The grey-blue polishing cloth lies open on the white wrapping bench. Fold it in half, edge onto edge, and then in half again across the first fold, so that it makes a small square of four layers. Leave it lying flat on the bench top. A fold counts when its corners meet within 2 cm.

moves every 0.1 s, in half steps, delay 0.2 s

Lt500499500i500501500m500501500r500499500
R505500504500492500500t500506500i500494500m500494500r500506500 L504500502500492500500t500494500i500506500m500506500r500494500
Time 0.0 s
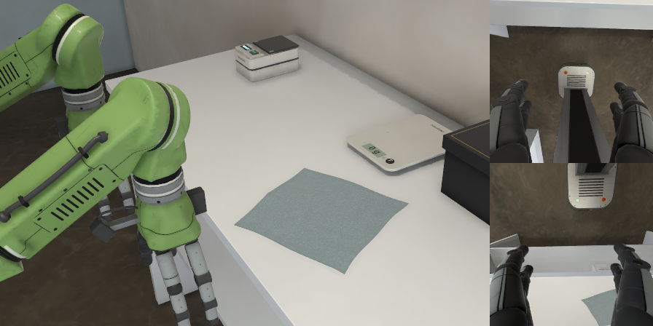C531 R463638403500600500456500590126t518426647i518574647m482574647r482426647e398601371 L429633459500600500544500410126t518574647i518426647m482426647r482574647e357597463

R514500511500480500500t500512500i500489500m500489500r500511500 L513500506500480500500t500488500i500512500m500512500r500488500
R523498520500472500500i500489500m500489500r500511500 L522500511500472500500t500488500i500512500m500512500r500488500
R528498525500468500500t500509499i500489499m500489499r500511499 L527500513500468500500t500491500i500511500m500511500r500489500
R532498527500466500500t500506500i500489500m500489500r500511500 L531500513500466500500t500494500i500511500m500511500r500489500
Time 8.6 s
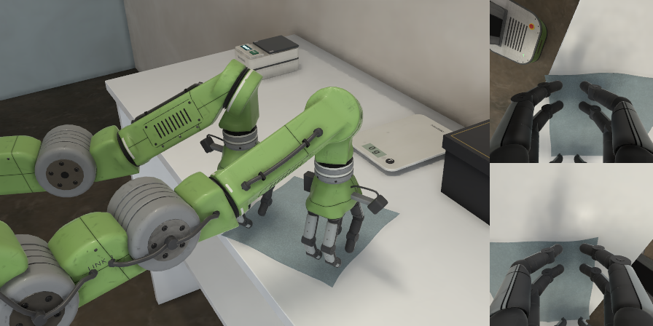C531 R522665452500600500438500422025t518480647i518521647m482521647r482480646e457615408 L486665481500600500562500578026t518520647i518479647m482479647r482520647e411626470

R525496554 L539498548
R519504543 L529502536
R510500525 L515502520
hold
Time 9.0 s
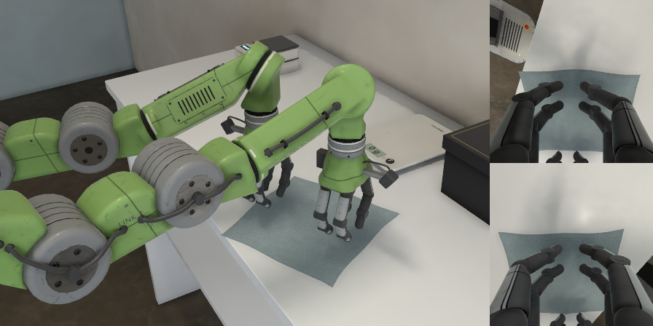C531 R528663464499600499438499422024t518480647i518520647m482520646r482480646e465606417 L495663491499600500562501578024t518520647i518480647m482480647r482520647e420618475

hold
hold
hold
hold
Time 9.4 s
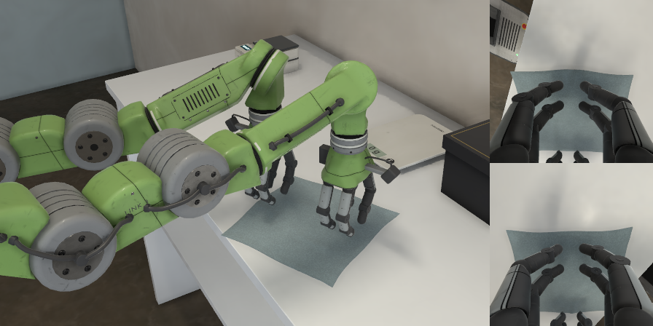C531 R528663466500600500438500422024t518480647i518520647m482520646r482480646e466604420 L496663493500600500562500578024t518520647i518480647m482480647r482520647e422618476

R498500499
hold
L498498499
hold
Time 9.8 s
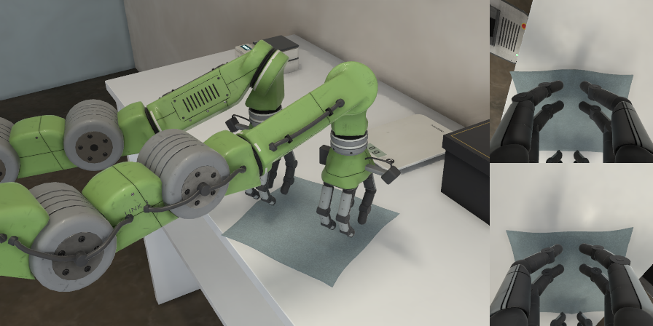C531 R529663466500600500438500422024t518480647i518520647m482520646r482480646e466604420 L496663493500600500562500578024t518520647i518480647m482480647r482520647e422618476

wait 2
R498518499 L500518500500502500500
R500536500 L501536503
R498542499500502500500 L499542502
R498532499 L497534501
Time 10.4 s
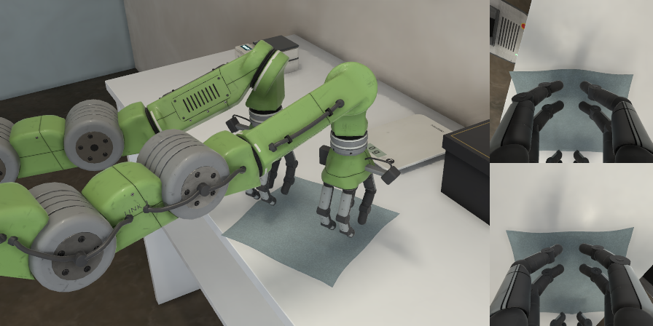C531 R529664466500600500438500422024t518480647i518520647m482520646r482480646e466605420 L496664493500600500563500578024t518520647i518480647m482480647r482520647e422619476

R496520498 L498520499
hold
Lm500499500
Rt500503500i500498500m500498500r500502500 Lt500497500i500502500m500502500r500497500
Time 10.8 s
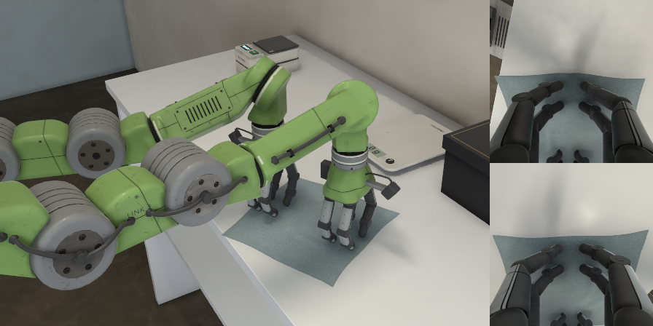C531 R529671466500600500437500422023t518480647i518519647m482520646r482480646e467608420 L497671493500600500563500578024t518520647i518480646m482481647r482520646e422622477

Rt500505500i500495500m500496500r500504500 Lt500495500i500505500m500505500r500495500
Rr500504500 Lt500495500
Rt500505500i500496500m500496500r500504500 Lt500495500i500504500m500505500r500495500
Rt500505500i500496500m500496500r500504500 Lt500495500i500504500m500504500r500495500
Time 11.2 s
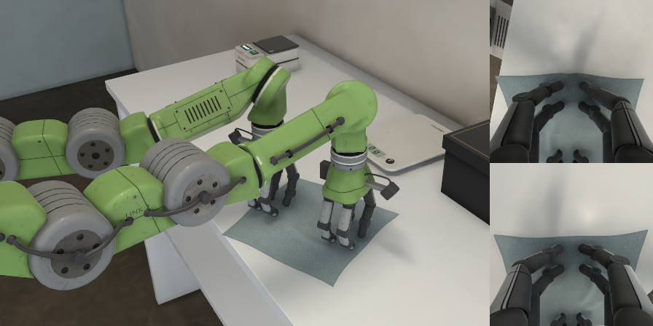C531 R529671466500600500437500422019t518482646i518518646m482519646r482481646e467608420 L497671494500600500563500578020t518518647i518482646m482482646r482518646e422622477

Ri500496500r500504500 Lt500495500i500504500m500504500
Rt500504500i500496500m500496500r500504500 Lt500495500i500504500m500504500r500496500
Rt500504500i500496500r500504500 Lt500496500i500504500m500504500r500496500
Rt500504501i500496501m500496501r500504501 Lt500496500i500504500m500504500r500496500
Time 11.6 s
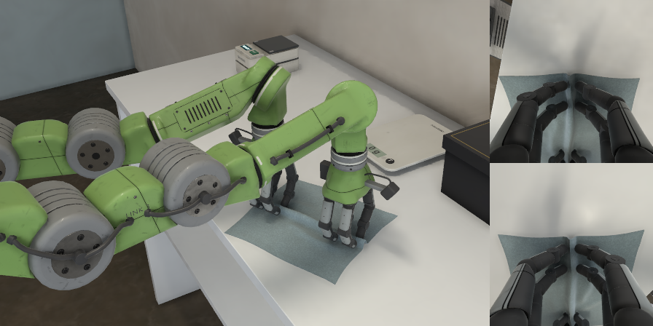C531 R529671466500600500437500422007t518489646i518512646m482514646r482486646e467608420 L497671494500600500563499578007t518510646i518488646m482489646r482512646e422622477

Rt500504501i500496501r500504501 Lt500496500m500504500r500496500
Rt500504500i500496500m500496500r500504500 Lt500496500i500504500m500504500r500496500
Rt500506500i500494500m500495500r500505500 Lt500495500i500504500m500504500r500496500
Rt500502499i500493499m500494500r500506500 Lt500500499i500505500m500505500r500495500
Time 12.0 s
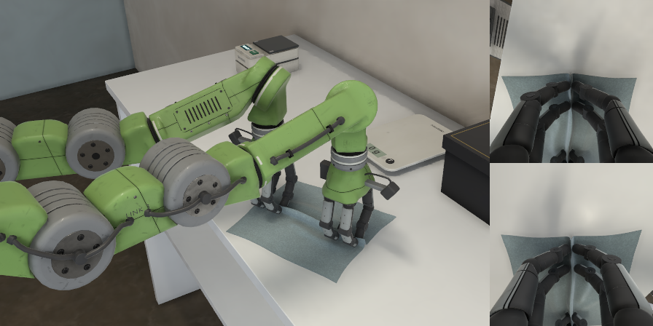C531 R529671466500600500437500422001t518492647i518509647m482511647r482490647e467608420 L497671494501600500563499578000t518507647i518491646m482492646r482509646e422622477

Ri500498499 Li500501500m500506500r500494500
Rm500493499r500507499 Lt500500499m500502499r500493499
Rt500504498i500496498m500496498r500504498 Lt500494498i500505497m500506497r500493497
Rt500507497i500490496m500491496r500509496 Lt500490497i500511495m500511494r500489494
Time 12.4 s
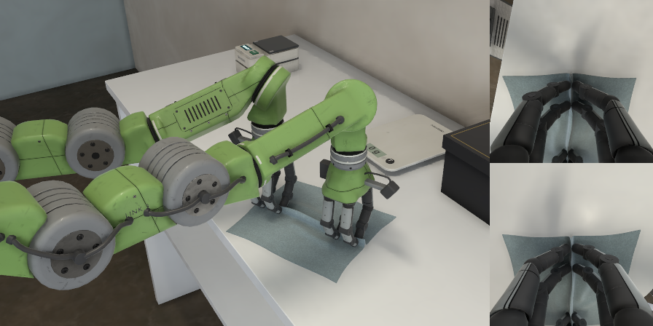C531 R529670466500600500437500422000t518492648i518508648m482508648r482492648e467608420 L497670494501600500563499578000t518508647i518491647m482493648r482508648e422622477

Rt500510496i500485494m500486493r500514493 Lt500488495i500515493m500516492r500485492
R497504496500500500500t500512495i500482492m500483492r500517492 L495504497
R495488496504504495500 L498488499505504498500
R495466493512508490500 L503466504511508492500
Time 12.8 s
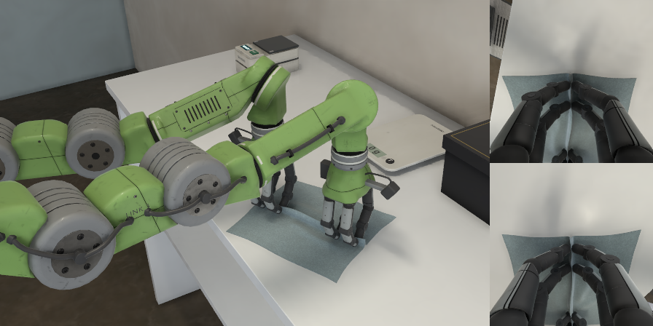C531 R529670466500600500437500422000t518492647i518508647m482508648r482493648e467608420 L497671494501600500563499578000t518506647i518491647m482492647r482507647e422622477

R495442491515514487500t500512494 L510442507515514487500
R497428492515518487500 L514430511516518486500
R504424495514522485500 L527424518517522484500
R513426500514524485500 L541426526515524483500
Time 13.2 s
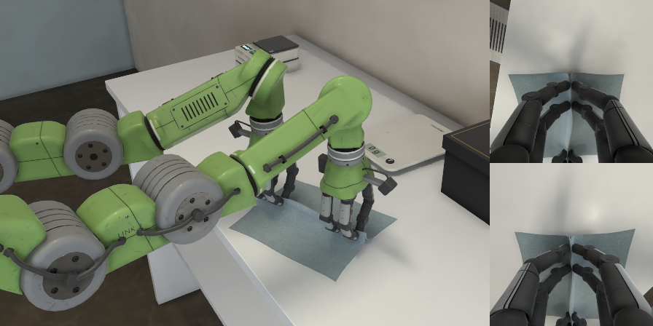C531 R529665466506600507433509426000t518492648i518508647m482508648r482493648e463613416 L498665495506600506567492574000t519506647i518491647m482492647r482507647e421622475

R523432507512524484500 L553432533514526485500
R532440511512526484500 L560440536512526484500
R535454515512526484500 L565452536511524481500
R534464517511524483500 L564464533511524481500
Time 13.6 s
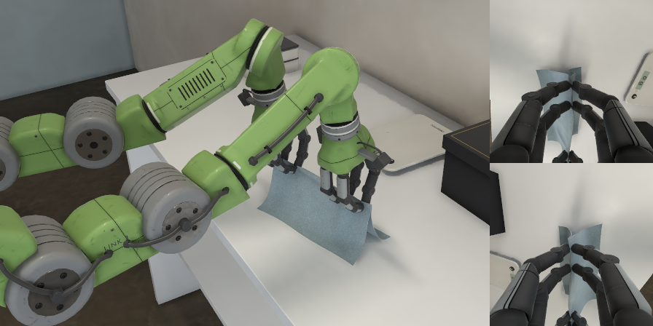C531 R532649466519597515424524440000t518492648i518508647m482508648r482493648e461613414 L507650500519597515576476560000t519506647i518491647m482493647r482507647e424616476

R531478515509520482500 L557478530511520481500
R523488511508516484500 L546488525509516482500
R512494508505510489500 L526494515503510488500
hold
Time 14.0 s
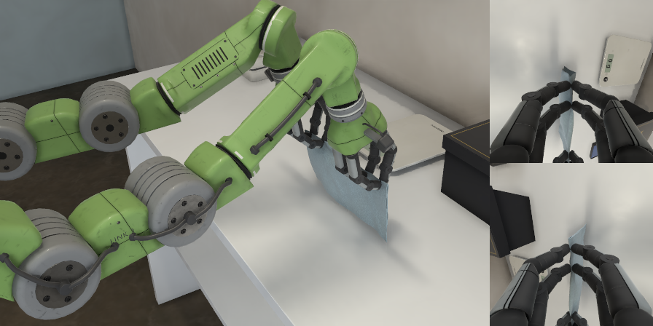C531 R541642470535592518418539457000t518492648i518508647m482508647r482493648e461613416 L522642508534592518582462543000t519506647i518491647m482493647r482507647e430611480

R498498499
L496500498501500498500
hold
hold
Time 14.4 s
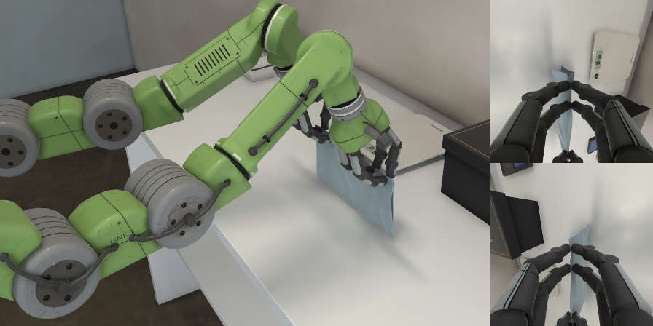C531 R543641471538591518418542460000t518492648i518508647m482508647r482493648e461614416 L525641509537591518582459540000t519506647i518491647m482493647r482507647e430611480

L496498498
hold
hold
hold
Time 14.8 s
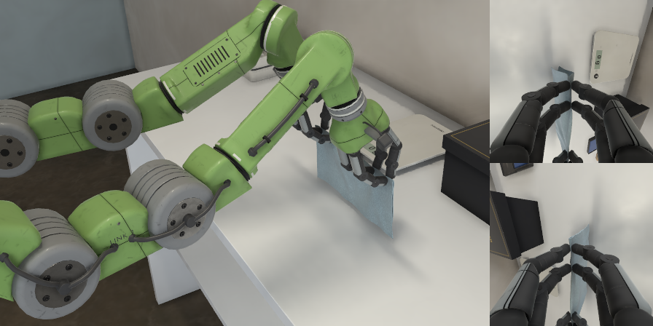C531 R543641471538591518419542460000t518492648i518508647m482508647r482493648e461614416 L525641509538591518582458540000t519506647i518491647m482493647r482507647e430611480

hold
hold
hold
hold
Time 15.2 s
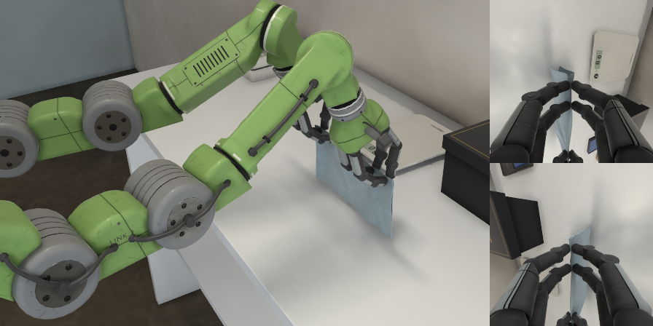C531 R543641471538591518419542460000t518492648i518508647m482508647r482493648e461614416 L525641509538591518582458540000t519506647i518491647m482493647r482507647e430611480

hold
R480508490501500498500 L480508490501500498500
R462516482502500496500 L460516481502500496500
R446518474502500496500 L444520473502500496500
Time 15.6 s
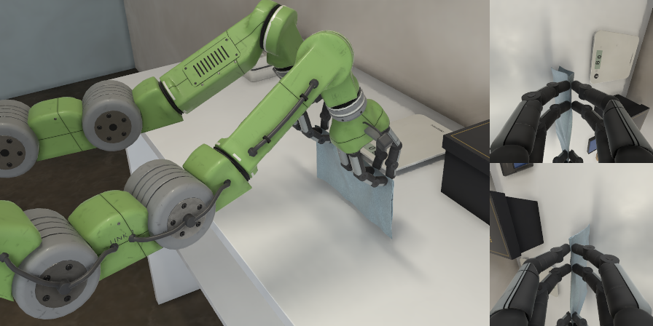C531 R542641471538591518419542460000t518492648i518508647m482508647r482493648e461614416 L524641509538591518581458540000t519506647i518491647m482493647r482507647e430611480

R437514469502500496500 L439514470503500495500
R432516467502500496500 L432516467502500496500
R428518465502500496500 L427518467504500497500
R428522465502500496500 L428522465504500497500
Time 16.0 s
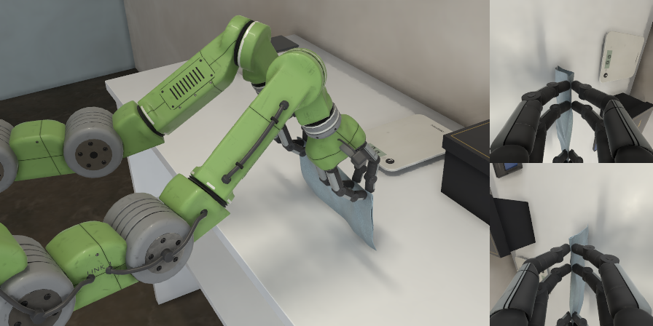C531 R531645465541589520420545461000t518492648i518508647m482508647r482493648e453624411 L514645504542589520580454539000t519506647i518491647m482493647r482507647e421622477

R428530465502500496500 L428530465502500496500
R431538464502500496500 L430538466502500496500
R433544468502500496500 L433544468502500496500
R441548471502500496500 L441548471
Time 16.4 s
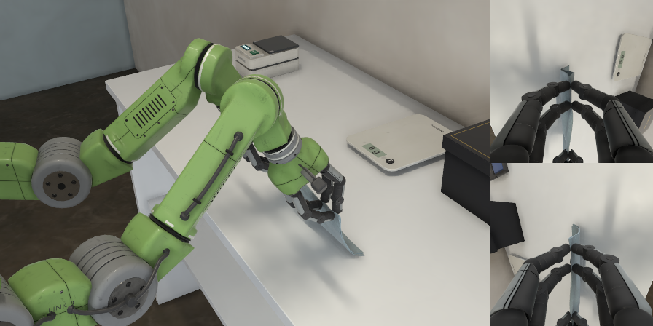C531 R515651457544587522422550462000t518492648i518508647m482508647r482493648e437637401 L497651496545587521578450538000t519506647i518491647m482493647r482507647e403636470

R448550475500500496500 L448550475501500498500
R457550479 L455550478502500496500
R462546482502500496500 L460548481502500496500
R469540485 L469540485502500496500
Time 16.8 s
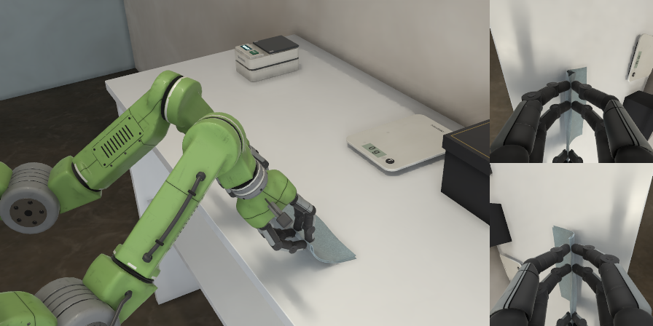C531 R505660452547585523423552463000t518492648i518508647m482508647r482493648e428645394 L487660491547586522577448537000t519506647i518491647m482493647r482507647e393642468

R477530489502500496500 L477530489
R486516493 L486516493501500498500
R495506497 L495506497
hold
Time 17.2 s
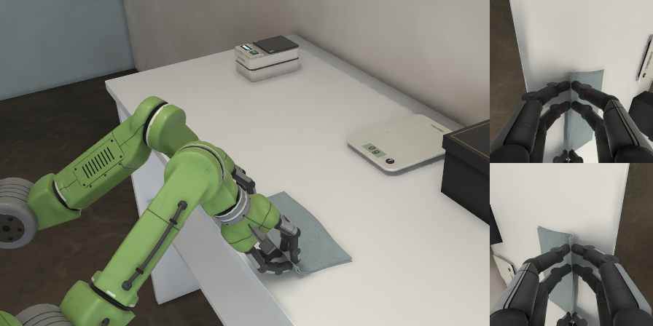C531 R500668450549584524425554463000t518492648i518508647m482508647r482493648e420650388 L482667488549584523576446537000t519506647i518491647m482493647r482507647e383648466

hold
R498498499
hold
Rt500510495i500486493m500486493r500514493 Lt500491496i500513494m500513494r500487494
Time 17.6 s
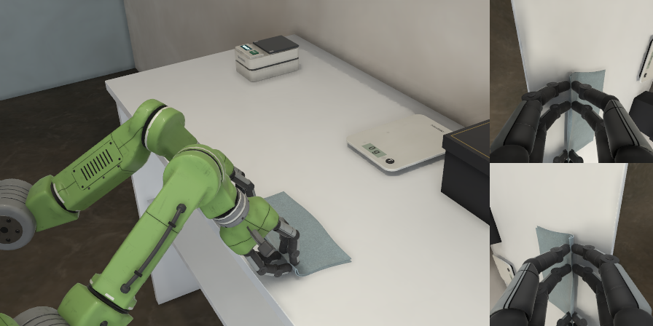C531 R500668450549584524425554463000t518492648i518508647m482508647r482493648e419650388 L482668488549584523576446537000t519506647i518491647m482493647r482507647e382649465

Rt500502498i500496497m500496497r500504497 Lt500500498i500504497m500503497r500497497
Rt500492499i500508499m500508499r500492499 Lt500510499i500493499m500491499r500509499
Rt500488499i500513499m500512499r500487499 Lt500513500i500489500m500487500r500512500
Rt500487500i500514500m500514500r500486500 Lt500514501i500487501m500486501r500514501
Rt500493500i500509501m500509501r500491500 Lt500507501i500492501m500492501r500508501
Rt500498500i500503500m500503500r500497500 Lt500502500i500497500r500503500
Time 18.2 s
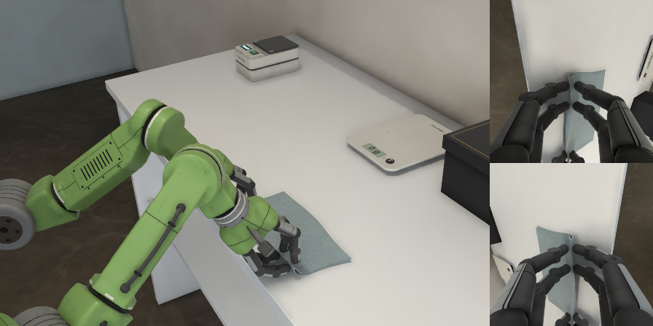C531 R500668450549584524425554463010t518486647i518512646m482512646r482488646e419650388 L482668488549584523576446537011t519514646i518487646m482487646r482513646e382649465

hold
R496494498501506503500t500501500 L496492500m500501500
R494488499504518506500 L491482500498500504500
R493480501504526511500 L486472502497500505500
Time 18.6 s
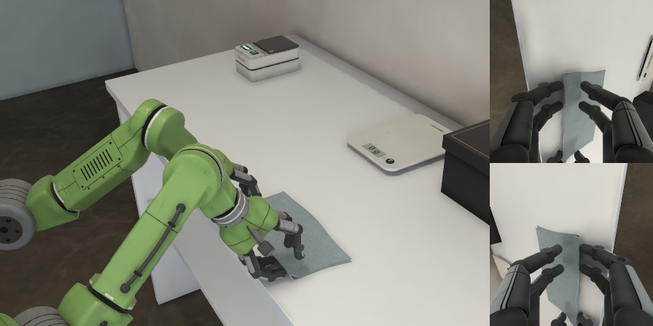C531 R500668450549584524424554463025t518479647i518520646m482520646r482480646e420650388 L482668488549584523576446537025t519521647i518480646m482479647r482520647e382649465

R493476501503530512500 L484466506496500507500
R496472505503532512500 L482466514496500507500
R495472506505532513500 L481468522496500507500
R497474512505532513500 L480472528496500507500
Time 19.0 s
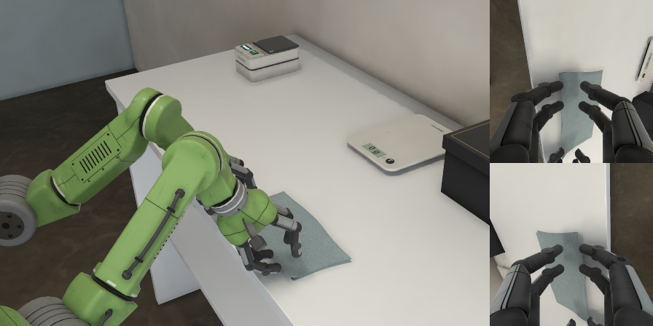C531 R498664450546587517415549480024t518480647i518520646m482520646r482480646e423647392 L479662489546586521578450538025t519520647i518480646m482480647r482520647e384645466

R499474515505534513500 L478474532498498508500
R501476521505534513500 L478476536498500508500
R502480523505534513500 L476480540496500507500
R505484527505536513500 L475482541496500507500
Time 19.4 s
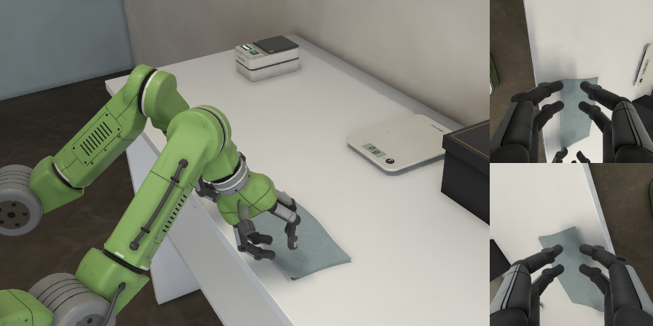C531 R498659452541591510409541503024t518480647i518520646m482520646r482480646e428641399 L475657495541589520580454539025t519520647i518480646m482480647r482520647e385641469

R506486529505536513500 L474484543496500507500
R506492529505536513500 L476486544496500507500
R507496528505534513500 L476488544496498509500
R508498529505534513500 L477488542497500510500
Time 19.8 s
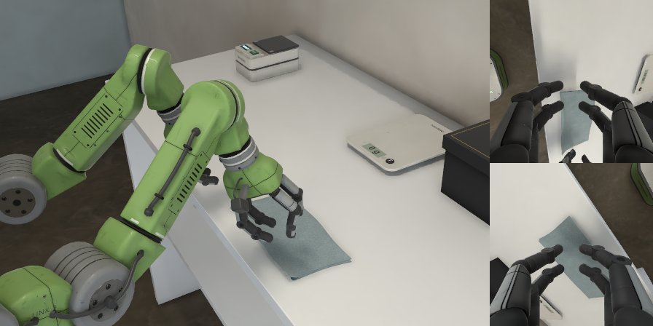C531 R499656457534594504409533524024t518480647i518520646m482520646r482480646e433636405 L471654503537591517582459540025t519520647i518480646m482480647r482520647e386639471

R508500529506534514500 L477490542498500508500
R507504528506536514500 L478492540496500507500
R506506525506534514500 L477492538496500507500
R505506522505534513500 L477494538498500508500
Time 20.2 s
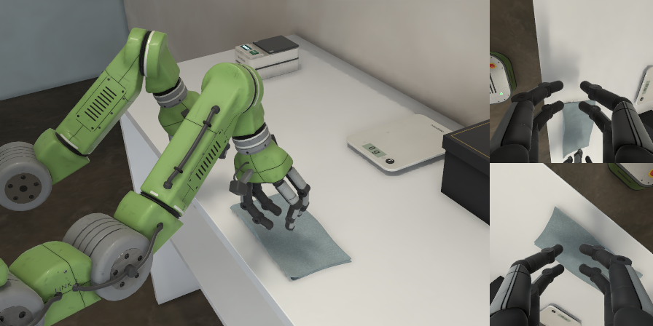C531 R501657464524597499416521551024t518480647i518520646m482520646r482480646e441629414 L465652513531594515584465541025t519520647i518480646m482480647r482520647e387634476

R506508521505532513500 L478494536498500508500
R505508518505532512500 L480496532496500507500
R503508517505532512500 L481496529497500505500
R502508514505530512500 L483498525497498505500
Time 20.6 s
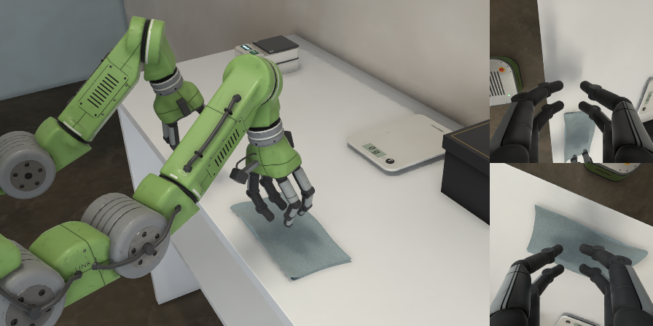C531 R502659469513599497430512570024t518480647i518520646m482520646r482480646e446626419 L461651521526596512586471542025t519520647i518480646m482480647r482520647e388630479

R503506512505528512500 L484496523499498506500
R502506510505528512500 L486496520499500506500
R501504507505526509500 L489498514497500505500
R500504504504520506500 L491498509497500505500
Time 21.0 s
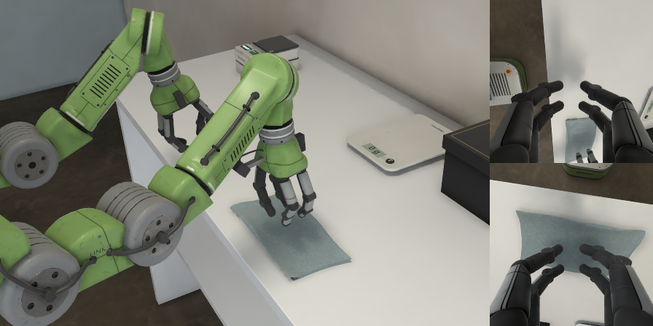C531 R503660473505600498444505583024t518480647i518520646m482520646r482480646e449624421 L458651526523597511587475543025t519520647i518480646m482480647r482520647e389628481

R500500500503510504500
hold
hold
hold
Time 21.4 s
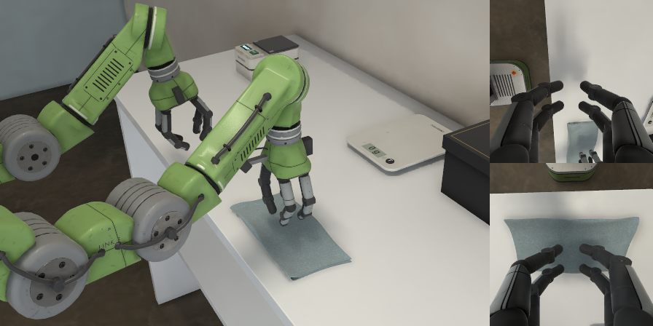C531 R503662474500600500456500590024t518480647i518520646m482520646r482480646e452624422 L456651529519598509588479543025t519520647i518480646m482480647r482520647e389626483

hold
hold
L501498498
hold
hold
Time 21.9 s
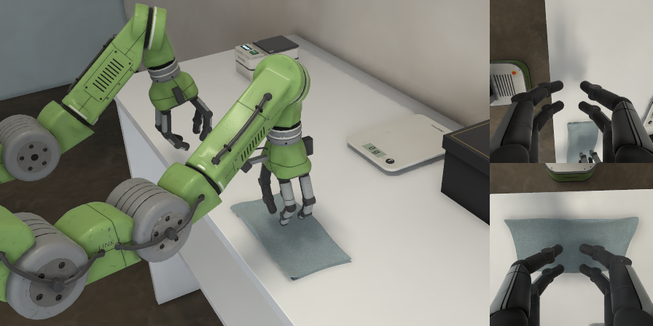C531 R503661474500600500456500590024t518480647i518520646m482520646r482480646e452624422 L456651529519598509588479543025t519520647i518480646m482480647r482520647e389626483

hold
R498512495500502500500
R499526493e498514495
R499536493500504500500e496516494
R498534495
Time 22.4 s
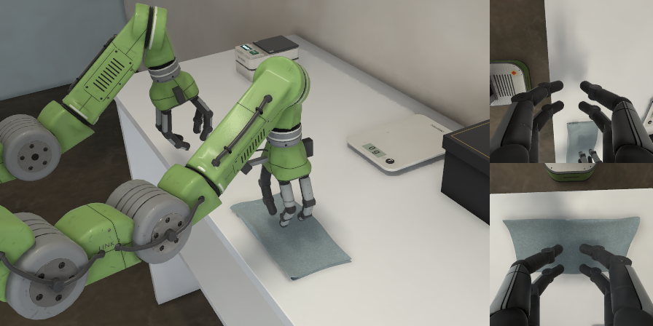C531 R503664474500600500457500590024t518480647i518520646m482520646r482480646e452626421 L456651529519598509588479543025t519520647i518480646m482480647r482520647e389626483

R498532495500504500500
R497522496
R499512497
hold
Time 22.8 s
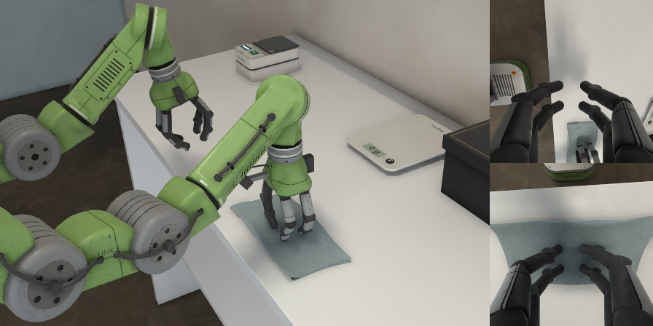C531 R503671473500600500459500591024t518480647i518520646m482520646r482480646e451629420 L457651529519598509588479543025t519520647i518480646m482480647r482520647e389626483

Ri500500501m500500501
Rt500502501i500499501m500499501r500502501
Rt500505500i500496500m500496500r500504500
Ri500496500m500495500
Rt500506500i500495500m500495500r500505500
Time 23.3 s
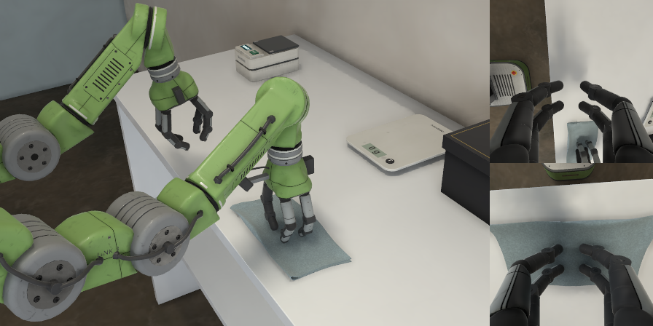C531 R503671473500600500459500591022t518481647i518519646m482519647r482481647e451629420 L456651529519598509588479543025t519520647i518480646m482480647r482520647e389626483

Rt500505500i500496500m500496500r500504500
Rt500505500i500496500m500496500r500504500
Rt500505500i500496500m500496500r500504500
R497504496t500505500i500496500m500496500r500504500
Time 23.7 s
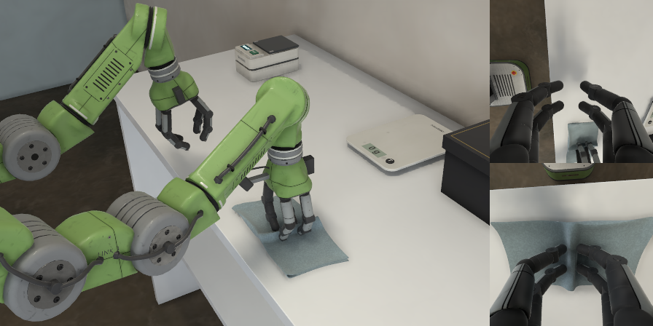C531 R503671473500600500459500591012t518487647i518515646m482514646r482485646e451629420 L456651529519598509588479543025t519520647i518480646m482480647r482520647e389626483

Rt500504500i500496500m500496500r500504500
Rt500505500i500496500m500496500r500504500
Rt500505500i500496500m500495500r500505500
R497506496500500500500t500505500i500495500m500495500
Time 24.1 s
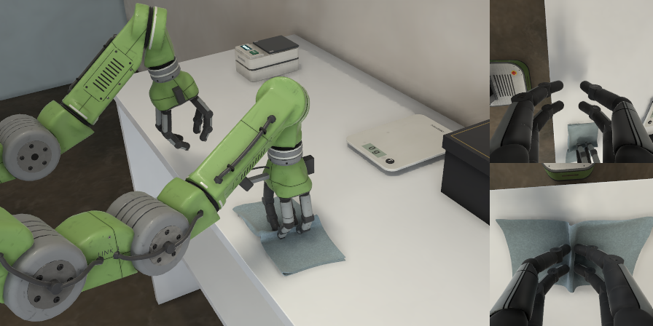C531 R503671473500600500459500591002t518493647i518511646m482511646r482489646e451629420 L456651529519598509588479543025t519520647i518480646m482480647r482520647e389626483

R497506496t500506500i500494500m500494500r500506500
Rt500501499i500493499m500498499r500502499
Rt500506497i500493497m500492497r500507497
Rt500510495i500487494m500486494r500514494
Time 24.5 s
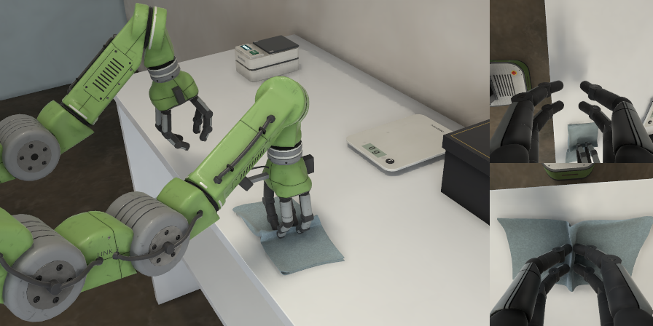C531 R503670474500600500459500591000t518495648i518510648m482510648r482489648e451629420 L456650529519598509588479543025t519520647i518480646m482480647r482520647e389626483

Rt500514494i500483492m500482492r500518492
Rt500514494
R497502496
R496480498504500502500
R495450502507500504500
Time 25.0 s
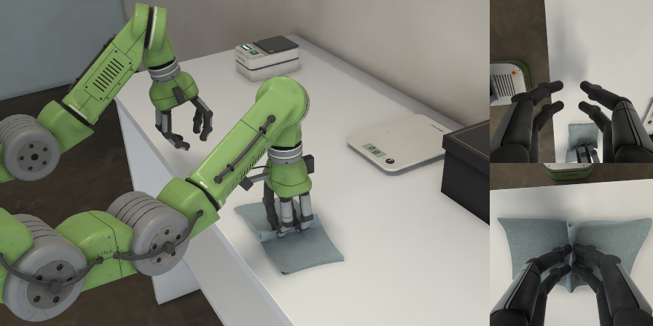C531 R503670474500600500459500591000t518495648i518510648m482508647r482492647e451629420 L456651529519598509588479543025t519520647i518480646m482480647r482520647e389626483

R493422510511500505500
R488410521511500505500
R481408535511500505500 L497498496
R474414549511500505500
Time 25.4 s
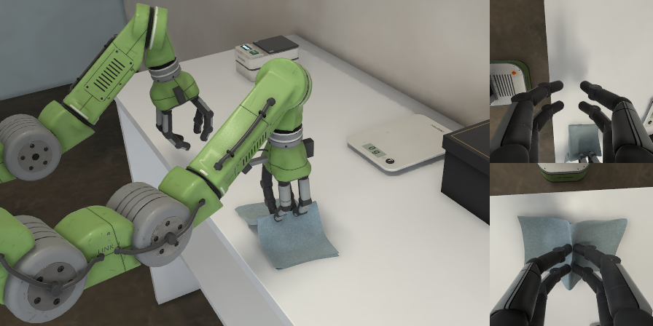C531 R502657476497600507459493591000t518495648i518510648m482508647r482492647e452622421 L457651529519598509588479543025t519520647i518480646m482480647r482520647e389626483

R470428561513500506500
R468444567513500506500
R470464561511500505500
R474478549510500503500
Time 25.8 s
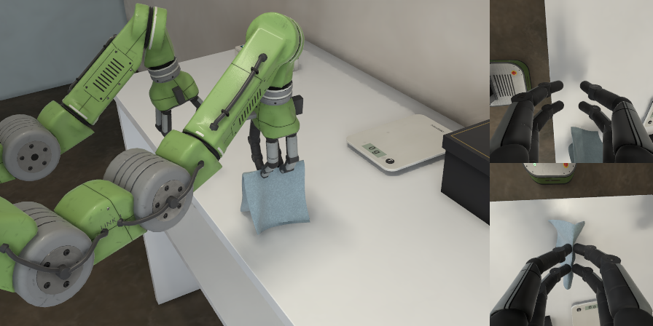C531 R497643487493599514460485590000t518495648i518510648m482508647r482492647e453614426 L456651529519598509588479543025t519520647i518480646m482480647r482520647e389626483

R485490526
hold
R497498496502500501500
R498498495
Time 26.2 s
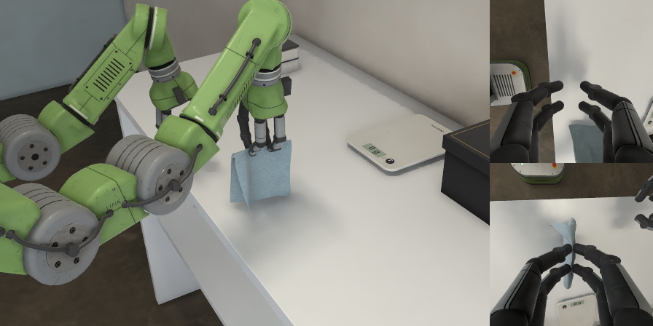C531 R493640496492598518460480589000t518495648i518510648m482508647r482492647e453611431 L457651529519598509588479543025t519520647i518480646m482480647r482520647e389626483

hold
hold
R499498497
hold
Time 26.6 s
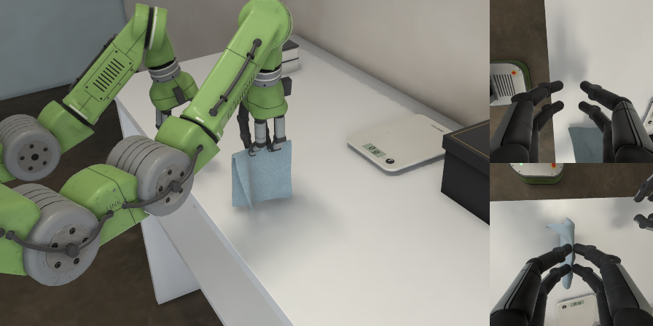C531 R493640496491598519460479589000t518495648i518510648m482508647r482492647e453612431 L457651529519598509588479543025t519520647i518480646m482480647r482520647e389626483

hold
hold
hold
hold
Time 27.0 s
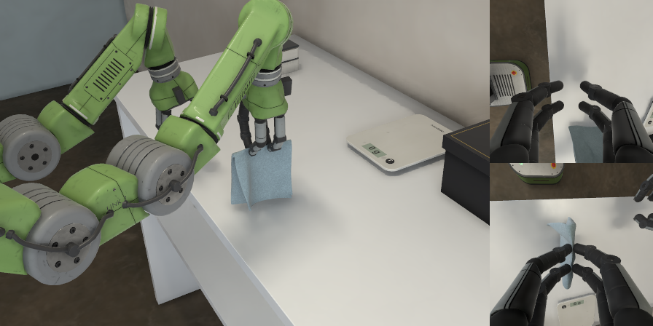C531 R493640496491598519460479589000t518495648i518510648m482508647r482492647e453612431 L457651529519598509588479543025t519520647i518480646m482480647r482520647e389626483

hold
hold
hold
hold
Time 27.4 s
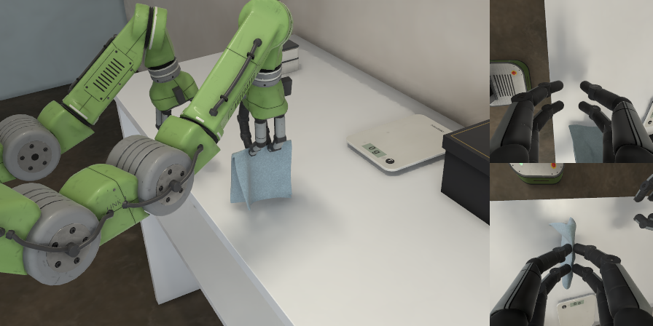C531 R493640496491598519460479589000t518495648i518510648m482508647r482492647e453612431 L457651529519598509588479543025t519520647i518480646m482480647r482520647e389626483

hold
hold
hold
hold
